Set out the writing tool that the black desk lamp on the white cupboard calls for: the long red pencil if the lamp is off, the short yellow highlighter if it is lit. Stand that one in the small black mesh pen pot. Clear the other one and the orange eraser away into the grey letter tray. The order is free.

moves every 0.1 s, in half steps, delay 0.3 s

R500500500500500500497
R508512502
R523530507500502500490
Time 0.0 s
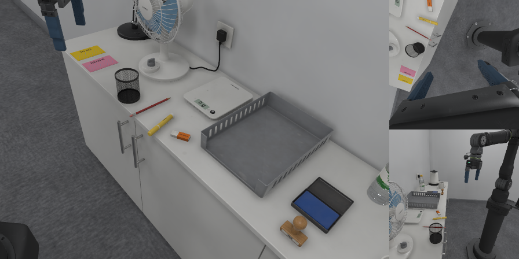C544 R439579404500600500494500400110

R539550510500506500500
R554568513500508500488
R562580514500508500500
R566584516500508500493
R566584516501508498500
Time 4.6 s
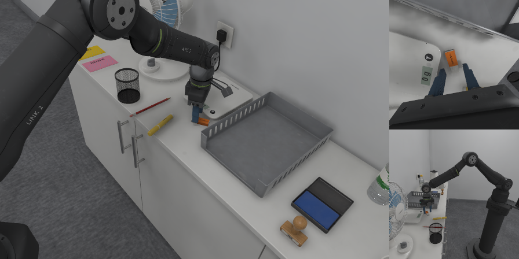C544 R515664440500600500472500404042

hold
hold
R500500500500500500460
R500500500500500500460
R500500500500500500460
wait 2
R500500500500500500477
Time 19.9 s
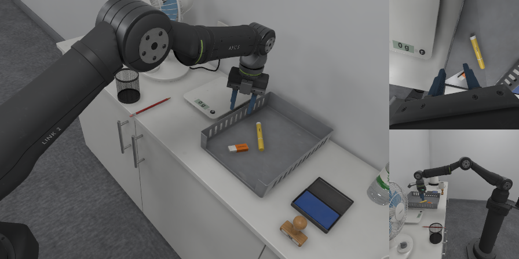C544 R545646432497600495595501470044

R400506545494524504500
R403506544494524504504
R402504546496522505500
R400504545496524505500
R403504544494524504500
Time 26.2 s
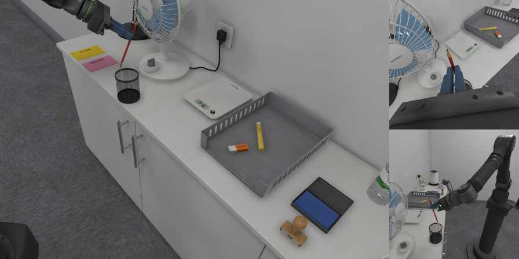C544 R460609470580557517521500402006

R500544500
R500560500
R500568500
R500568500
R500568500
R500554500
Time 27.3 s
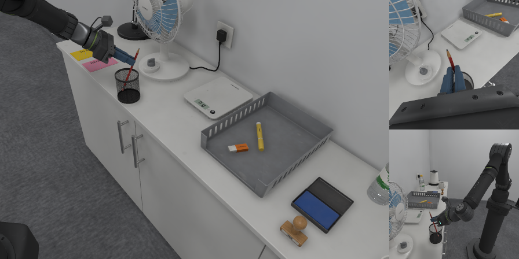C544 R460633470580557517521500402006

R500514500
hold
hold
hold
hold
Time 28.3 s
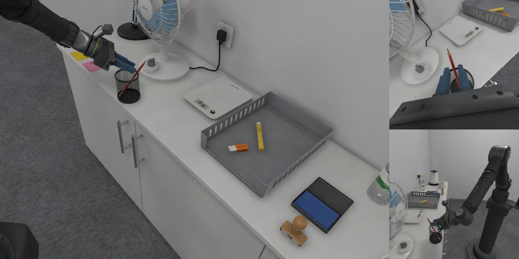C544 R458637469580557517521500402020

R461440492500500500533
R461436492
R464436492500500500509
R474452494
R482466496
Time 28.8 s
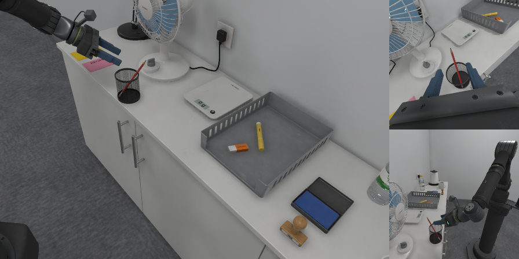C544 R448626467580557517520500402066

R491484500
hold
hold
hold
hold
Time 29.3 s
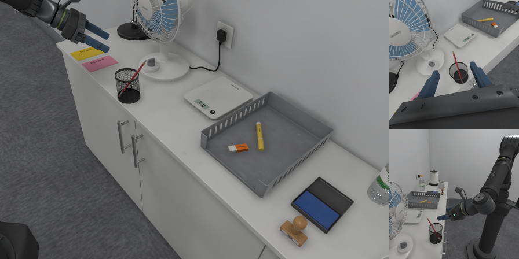C544 R442615466580557517520500402075

hold
hold
hold
hold
hold
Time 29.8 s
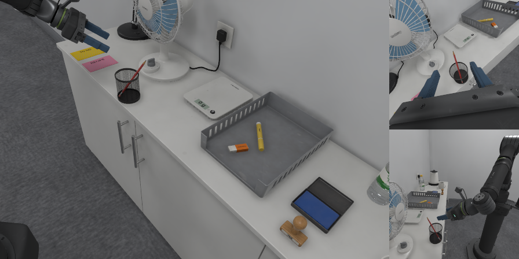C544 R442615466580557517520500402075

hold
hold
hold
hold
hold
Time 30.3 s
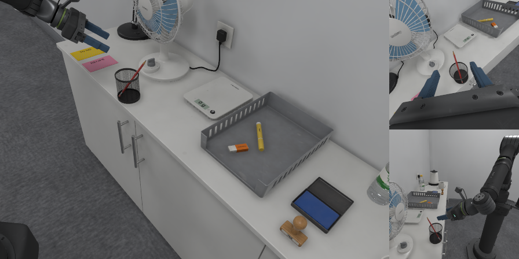C544 R442615466580557517520500402075

done
